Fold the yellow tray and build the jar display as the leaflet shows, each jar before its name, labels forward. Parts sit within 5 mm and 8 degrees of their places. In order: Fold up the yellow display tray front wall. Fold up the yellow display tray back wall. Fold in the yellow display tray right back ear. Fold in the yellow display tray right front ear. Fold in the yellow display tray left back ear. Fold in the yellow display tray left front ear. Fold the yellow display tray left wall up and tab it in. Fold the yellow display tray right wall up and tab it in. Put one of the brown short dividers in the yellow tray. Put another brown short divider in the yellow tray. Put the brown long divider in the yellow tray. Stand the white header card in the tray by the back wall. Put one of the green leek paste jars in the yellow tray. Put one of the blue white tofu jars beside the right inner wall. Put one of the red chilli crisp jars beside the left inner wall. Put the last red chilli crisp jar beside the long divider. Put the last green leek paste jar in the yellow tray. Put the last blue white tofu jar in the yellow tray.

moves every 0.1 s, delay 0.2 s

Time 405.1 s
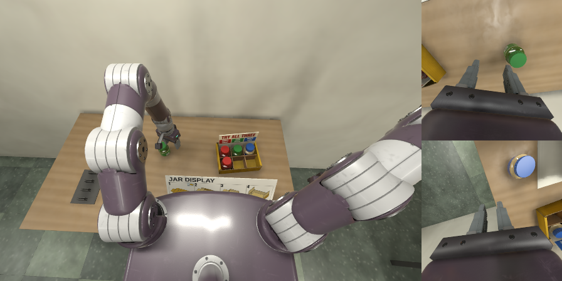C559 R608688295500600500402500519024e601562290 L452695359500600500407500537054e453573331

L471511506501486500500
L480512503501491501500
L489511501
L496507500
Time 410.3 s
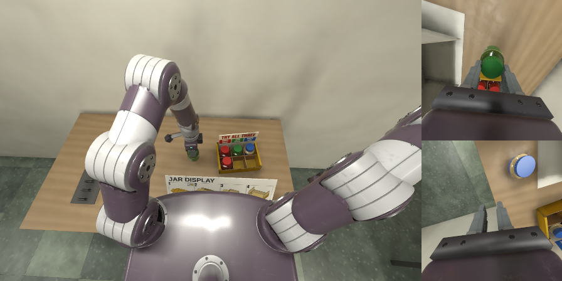C559 R608688295500600500402500519024e600562290 L486682343500600501503499600045e477560318

L521497495500518500500
L522497495500518500500
L522496496500518499500
L521497496500518499500
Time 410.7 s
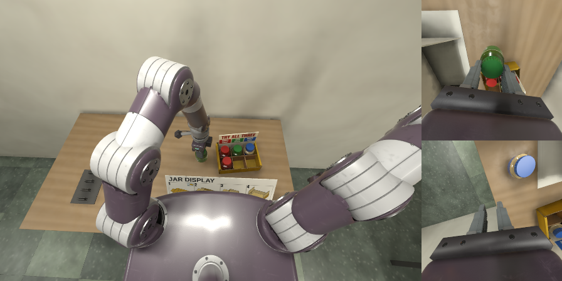C559 R608688295500600500402500519024e600562290 L496682341499600501531499595045e483560315

L520498495500519500500
L520499494500519500500
L521499494500518500500
L521498494500518500500
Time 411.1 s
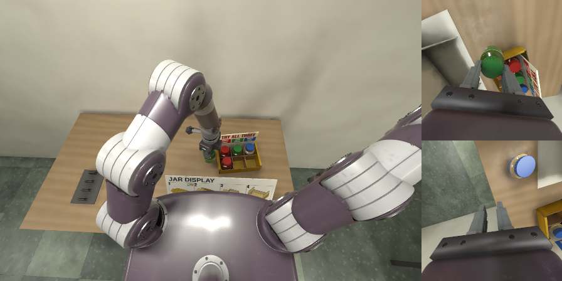C559 R608688295500600500402500519024e600562290 L505681339500600501557500582045e489561313

L520498495500518499500
L519499498500518499500
L519499500500518500500
L520499501500518500500
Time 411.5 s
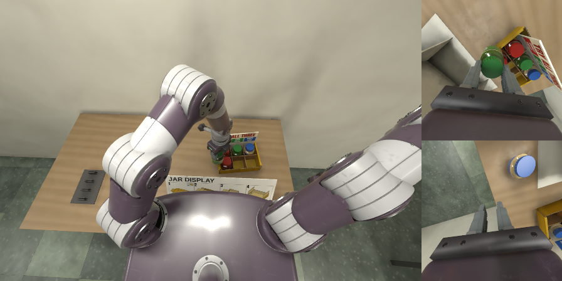C559 R608688295500600500402500519024e600562290 L514681337500600501577500564045e494562311

L521499501500519499500
L523499501500519499500
L524499501500518500500
L529501501501518500500
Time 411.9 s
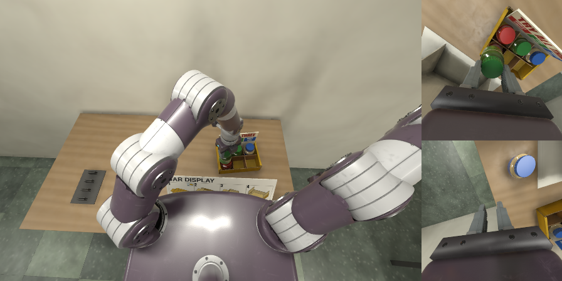C559 R608688295500600500402500519024e600562290 L524682338500600500592500540045e499565310

L533504501501518499500
L529510501500515499500
L521514502500512499500
L510515501500507499500
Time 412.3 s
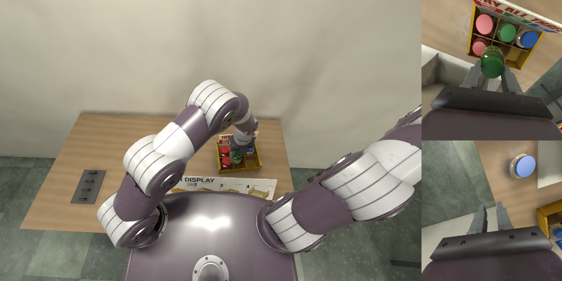C559 R608688295500600500402500519024e600562290 L537684339500600500599500515045e506571310

L503513500
L499507499
hold
hold
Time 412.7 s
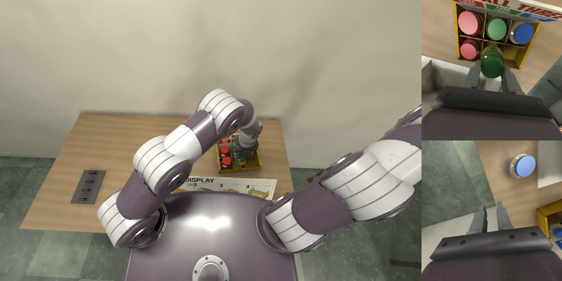C560 R607688295500600500402500519024e600561290 L540690339500600500600500509045e508577311

hold
L499500499
L499502499501501500500
L499503498
L500503498500501500500
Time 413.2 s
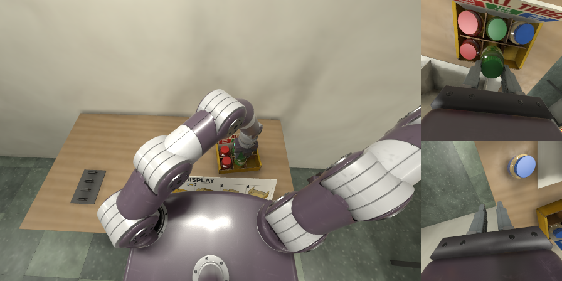C559 R607688295500600500402500519024e600562290 L540690339500600500600500509045e509577311

L500503499
L499504499
L498504499
L499504500
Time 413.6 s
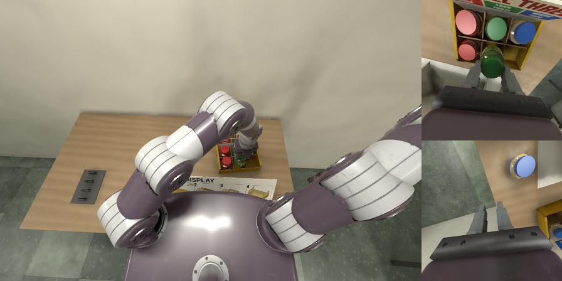C559 R607688295500600500402500519024e600562290 L540692339500600500600500507045e509579311

L499504500
L499504500
L499504499
L500504499
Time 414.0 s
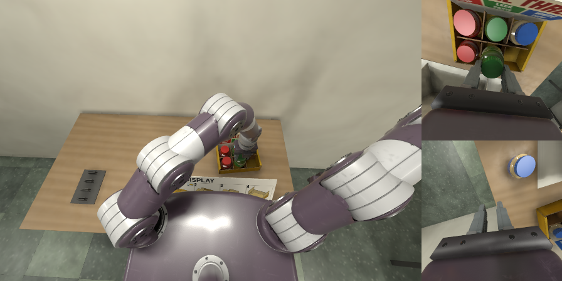C559 R607688295500600500402500519024e600562290 L540695339500600500600500507045e510581312

L499504499
L499504499
L498504498
L498504498
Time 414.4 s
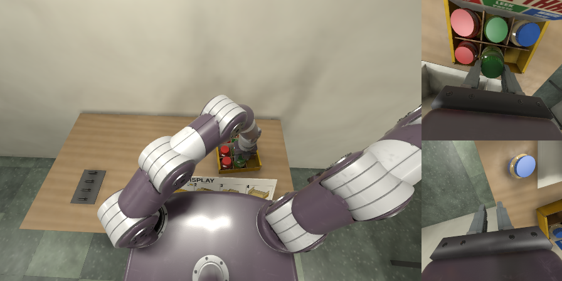C559 R607688295500600500402500519024e600562290 L540697339500600500600500507045e510583312

L498504499
L499504499
L499504499
L499504499
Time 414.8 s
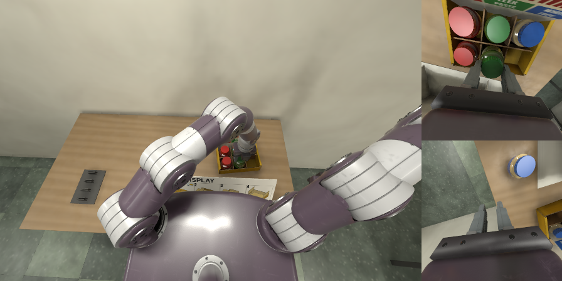C559 R607688295500600500402500519024e600562290 L540700339500600500600500507045e511585312

L499504499
L499504499
L499504500
L499504500
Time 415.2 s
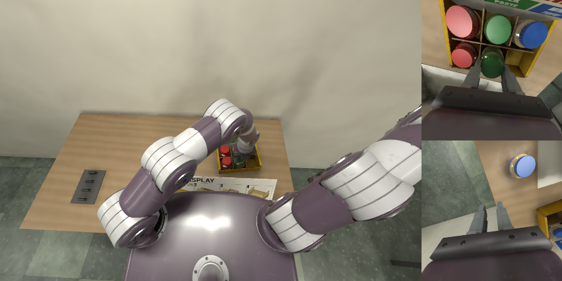C559 R607688295500600500402500519024e600562290 L540702339500600500600500507045e511587313

L499504500
L499504500
L499503500
L499502499
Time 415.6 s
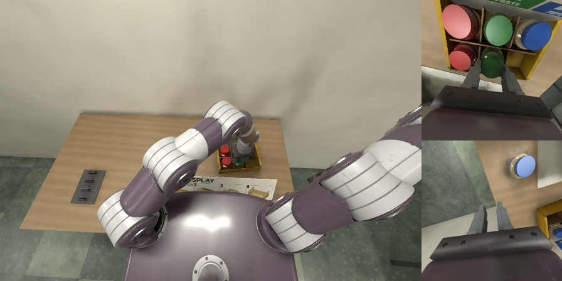C559 R607688295500600500402500519024e600562290 L540705339500600500600500507045e511589313

L499502499
L499501499
L499501499
hold
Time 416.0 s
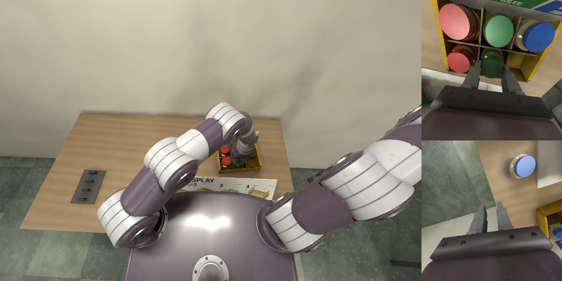C559 R607688295500600500402500519024e600562290 L540707339500600500600500507045e512590314

L499500499
L499501499
L499501498
L499498499
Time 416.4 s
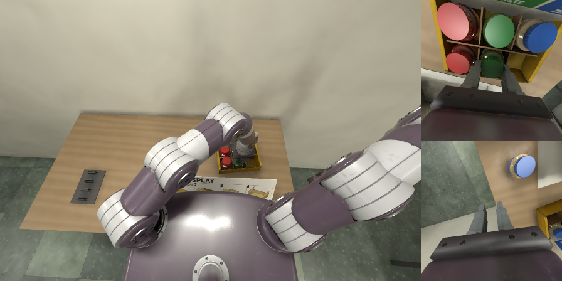C559 R607688295500600500402500519024e600562290 L540707339500600500600500507045e512591314

hold
hold
hold
hold
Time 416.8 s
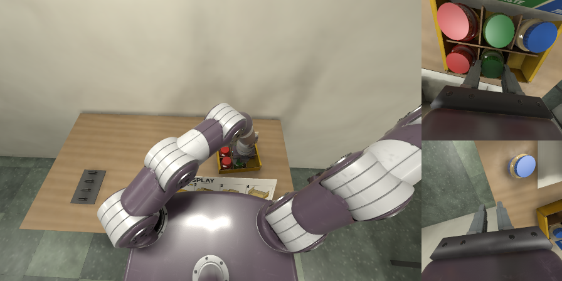C559 R607688295500600500402500519024e600562290 L540707339500600501600500507045e512591314

hold
L499499498500500500514
L499499498500500500510
L499499499
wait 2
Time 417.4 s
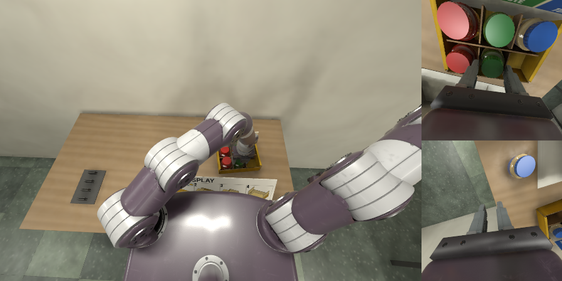C559 R607688295500600500402500519024e600562290 L540707339500600500600500507055e512591314

hold
R497500498500497500538 L500495499
R495501496500494500500 L500489499
R493500495500491500500 L499483499
R492499494500489500500 L497480498
R491499494500489500500 L494478498
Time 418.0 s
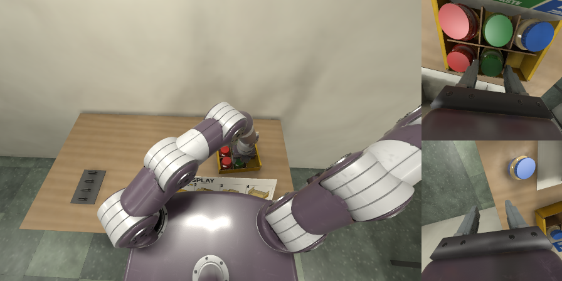C560 R606689294500600500401500513062e599562289 L540704339500600501600500507055e511587313

R489501494500488500500 L489478498
R489502494500488499500 L480482498500498500500
R489502494500488500500 L472486497500495500500
R488501494500489500500 L466490497500494500500
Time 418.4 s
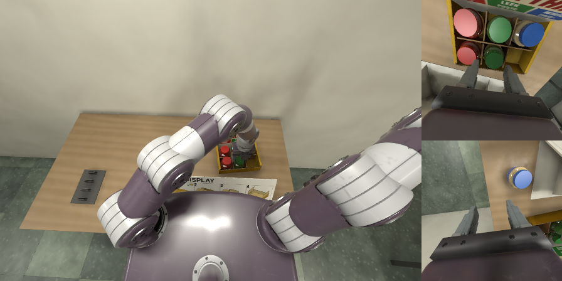C559 R603689292500600500400500495062e594563287 L537695339500600501600499508055e507579312

R488502494500488500500 L463492500500493500500
R488503494500488500500 L459493501500492501500
R488503494500488500500 L457494502500492501500
R489503495500488500500 L456494503500493500500
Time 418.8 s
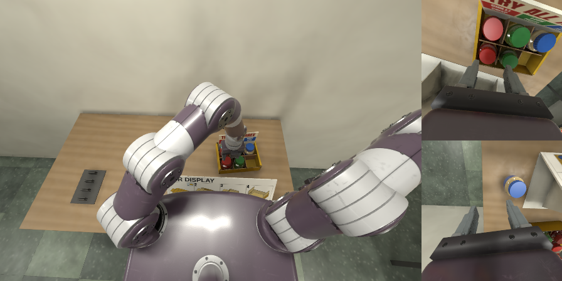C559 R598691290500600500403500478062e590564285 L523691339501600501598499517055e499571314

R488504495500489500500 L454494503500493500500
R489504495500489500500 L454495502500492501500
R489503495500488500500 L455497501500491501500
R488503495500488500500 L457496502500489501500
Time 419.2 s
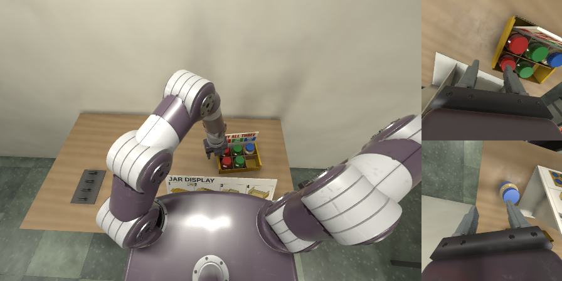C559 R594693288500600500408500461062e586566283 L504689340501600501596499528055e488566317

R487503495500488500500 L459495503500488501500
R487504495500488500500 L458495503500487501500
R487505495500489500500 L458495502500486500500
R487506496500489500500 L458496502500486500500
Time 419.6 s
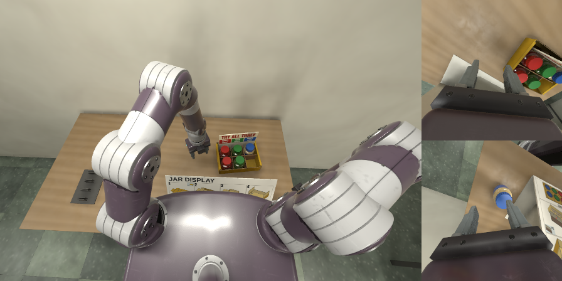C559 R589694286500600500417500445062e581568281 L486687342501600501590499544055e476563320

R487507497501489500500 L458497502500487501500
R488509498501490500500 L460498501500488501500
R491510498500492500500e496510501 L465498500500489501500
R494510498e503509504 L473499500500491501500
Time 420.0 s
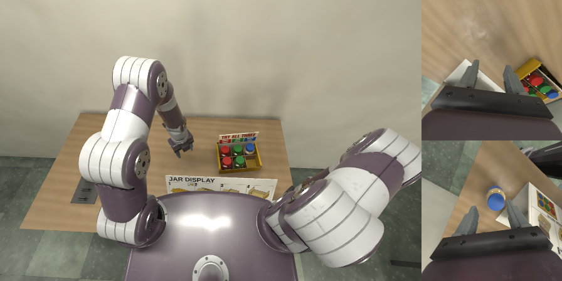C559 R584698285500600500427500432062e577572280 L469686343501600501580499561055e464562321

R496508498e506508506 L482499501500494501500
R499505498 L491499501
L497499500
hold
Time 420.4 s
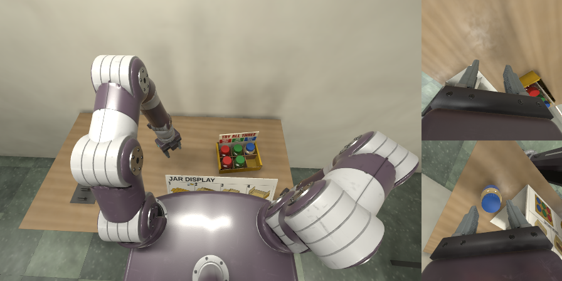C559 R582701285499600500431500428062e578574281 L459685343500600501572499569055e458561321

hold
R500503500
R500507501500499500500e507507506
R500509501
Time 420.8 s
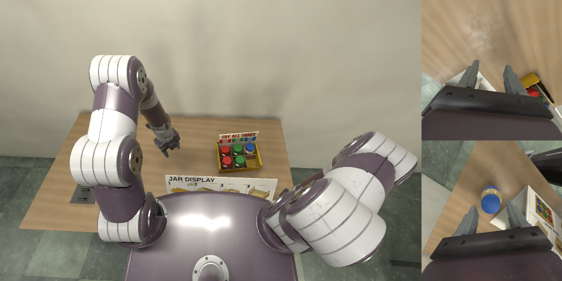C559 R582701285500600500431500428062e578575282 L458685343500600501572499569055e458561321

R500510500e509510507
R500508499
R499505499
R499502500e503503504
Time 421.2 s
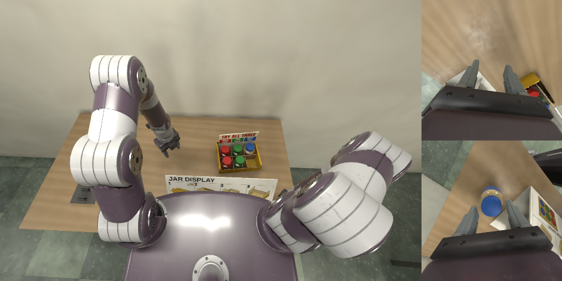C559 R582706285499600500431499427062e581579284 L458685343500600501572499569055e458561321

hold
hold
hold
R500499499500500500494
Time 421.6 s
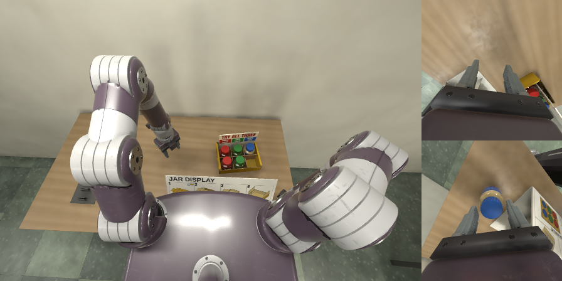C559 R582707285500600500431500427062e582580285 L458685343500600501572499569055e458561321

hold
R499499499500500500494
hold
R500500499500500500494
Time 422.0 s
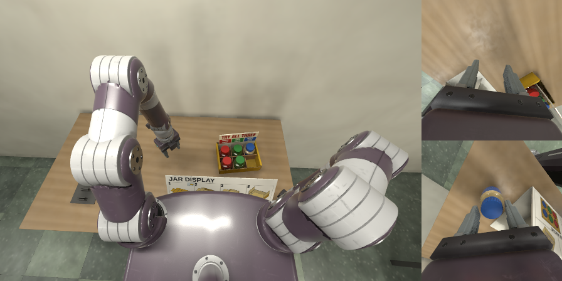C559 R582707285500600500431500427050e582580285 L458685343500600501572499569055e458561321

R500500499
R500500499501500499494
hold
R500500500500500500494
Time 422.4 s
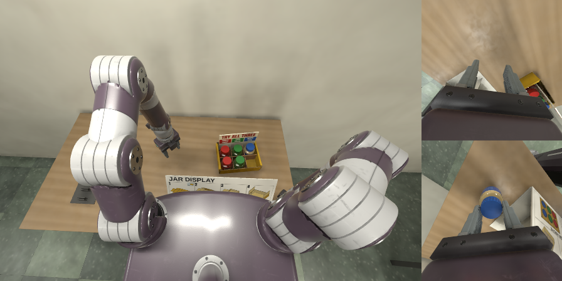C559 R582707285500600500431500427046e582580285 L458685343500600501572499569055e458561321

hold
hold
R500500499
hold
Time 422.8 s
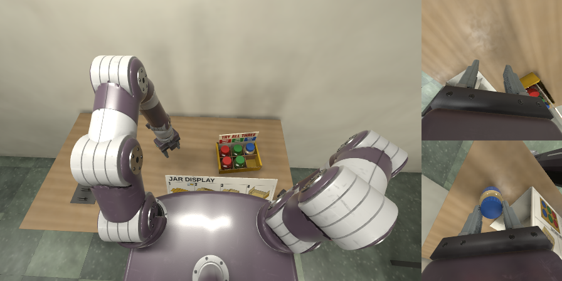C559 R582707285500600500431499427045e582580286 L458685343500600501572499569055e458561321

R500499499
R502493499e503493500 Le500501500
R505485500e506485500 Le500500499
R507478503500499500500e506479502 Le500500498
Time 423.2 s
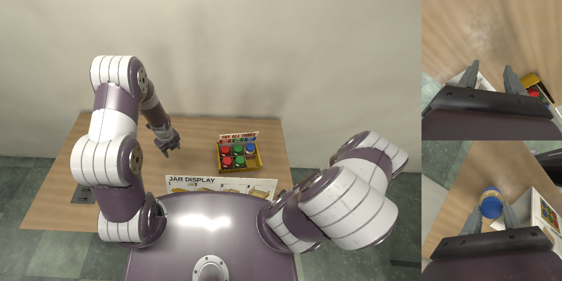C559 R582707285500600500431500427045e583579285 L458685343500600501572499569055e458561321

R509474507500496500500
R509475513500494500500
R509477519500493500500
R508482522500491500500 L499499499
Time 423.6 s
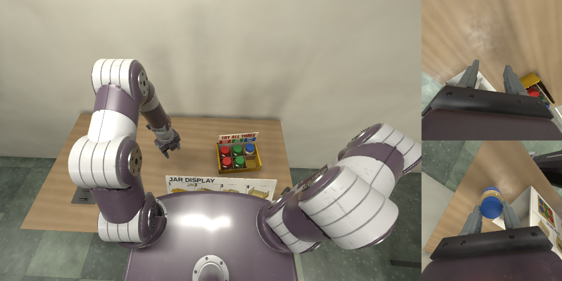C559 R585699288500600500434500425045e582571286 L458686343500600501572500569055e458563321

R506485525500489500500
R501487527501488500500
R497488529501487500500
R496491531501486500500
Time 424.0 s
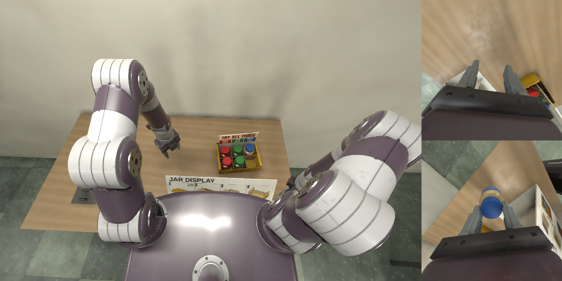C559 R589691298500600499446499416045e578565289 L458686343500600501572499569055e458563320

R496493532501487500500
R494495531501487500500
R491496529500487500500
R489498529500489500500
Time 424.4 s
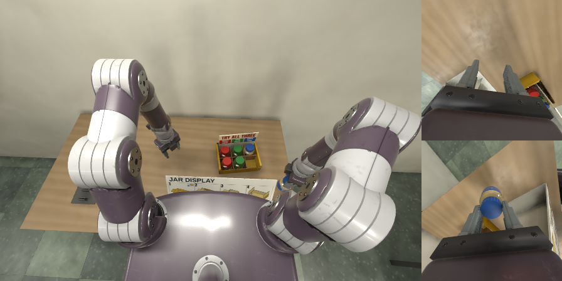C559 R587688311500600500463500407045e574564295 L458686343500600501572499569055e458563320

R487499531501490500500
R485500532501490500500
R484500531501490500500
R482500530501490501500
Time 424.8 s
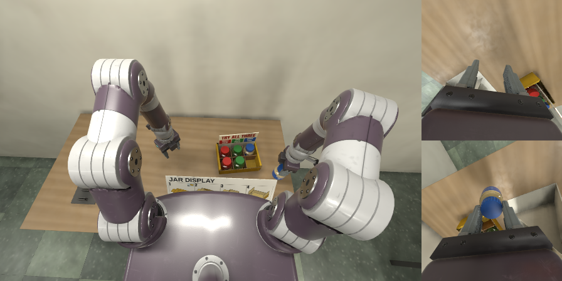C560 R582688325500600499479499402045e570566302 L458686343500600501572499569055e458563320

R480499528501490501500
R479499522501491500500
R477498517501491500500
R472499510501491501500
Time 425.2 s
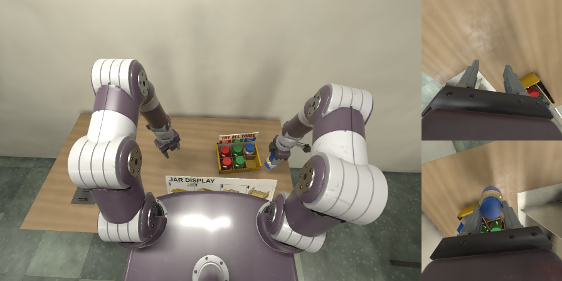C560 R575688337500600499494499400045e565568308 L458686343500600501572499569055e458562320

R469499504501493501500
R470501500500495500500
R474503498500496500500
R484505498
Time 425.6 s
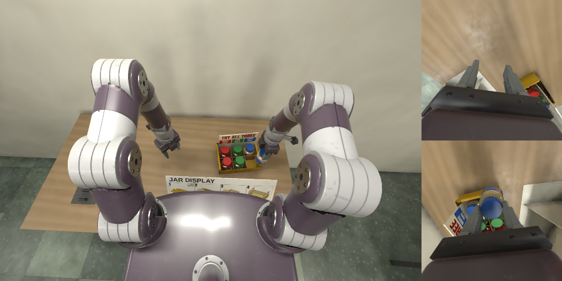C560 R563688341500600500506500400045e557569310 L458686343500600501572499569055e458562320

R493506498500499501500
R498504499
hold
hold
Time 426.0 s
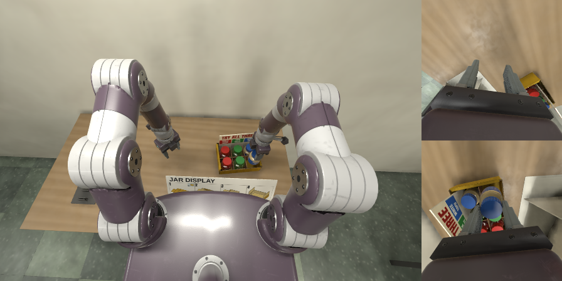C560 R557691341500600500509500400045e555571311 L458686343500600501572499569055e458562320

R499498499
hold
R499499499500499500500
R499500500
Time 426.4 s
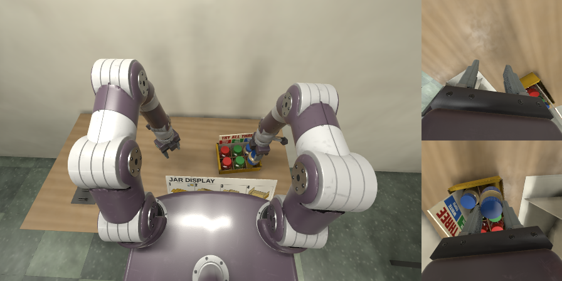C560 R557691341500600500509500400045e555570311 L458686343500600501572499569055e458562320

R500502500501499500500
R500503500501499500500
R500503499500499500500
R500503499
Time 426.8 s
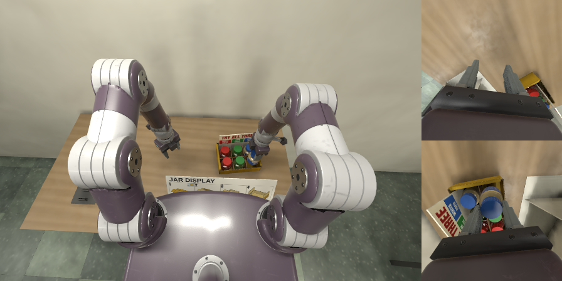C560 R557692341500600500510500401045e555571312 L458686343500600501572499569055e458562320

R500504499
R499504499
R499504499
R499504498
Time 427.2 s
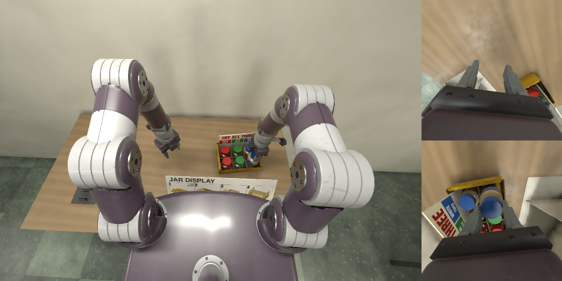C560 R557694342500600500511500401045e555573313 L458686343500600501572499569055e458562320

R500505499
R500505499
R500504499
R500504499
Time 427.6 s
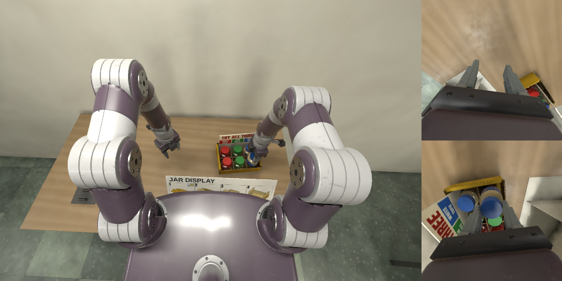C560 R557697341500600500511500401045e555575314 L458686343500600501572499569055e458562320

R500504499
R500504499
R500504499
R500505499
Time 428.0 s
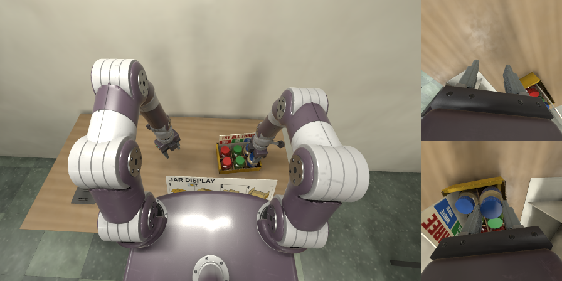C560 R557699341500600500511500401045e555577315 L458686343500600501572499569055e458562320

R500504500
R499503500
R499503499
R500504499
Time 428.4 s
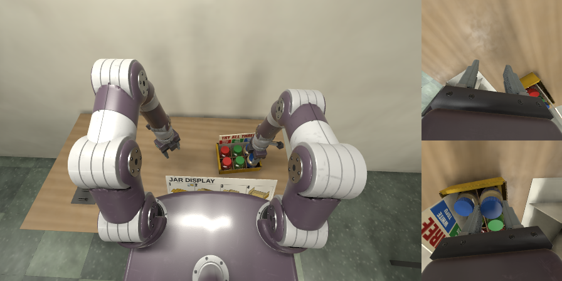C560 R557702342500600500511500401045e555579316 L458686343500600501572499569055e458562320

R501504499
R500504499
R500504498
R500503498
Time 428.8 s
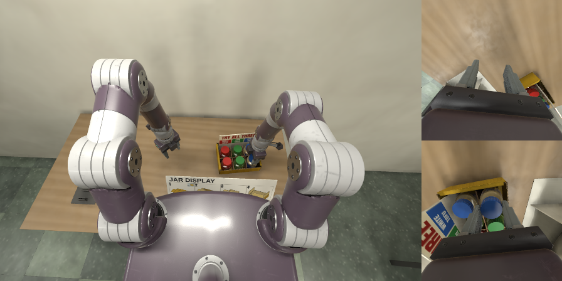C560 R557704342500600500511500401045e555582317 L458686343500600501572499569055e458562320

R500502499
R500501499
R500501499
R499501499
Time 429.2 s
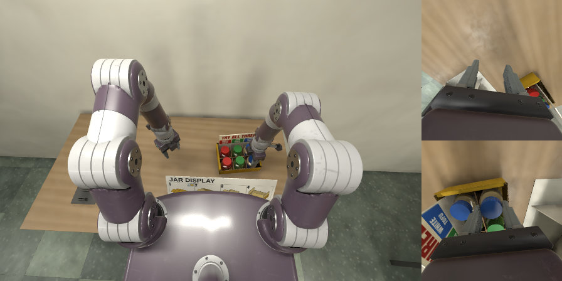C560 R557706341500600500511500401045e555583317 L458686343500600501572499569055e458562320

R499501499
R500501499
R500501499
R500501499
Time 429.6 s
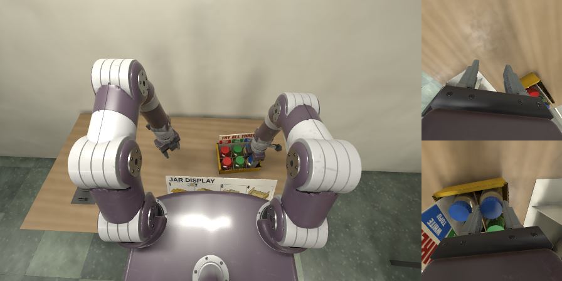C560 R557707341500600500511500401045e555584318 L458686343500600501572499569055e458562320

R500501499
R500501499
R500498499
hold
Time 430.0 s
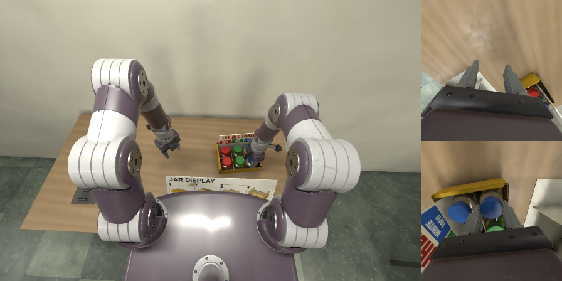C560 R557708342500600500511500401045e555585318 L458686343500600501572499569055e458563320

R500499499
hold
hold
hold
R500499499500500500514
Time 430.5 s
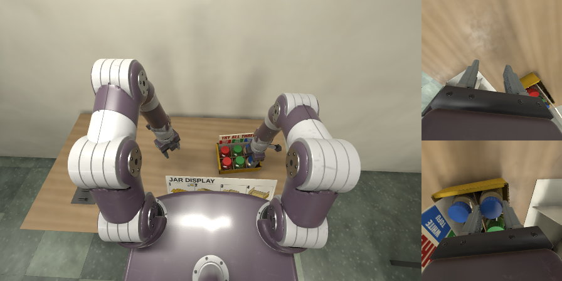C560 R557708341500600500511500401045e555584318 L458686343500600501572499569055e458562320

R500499499500500500509
hold
hold
hold
hold
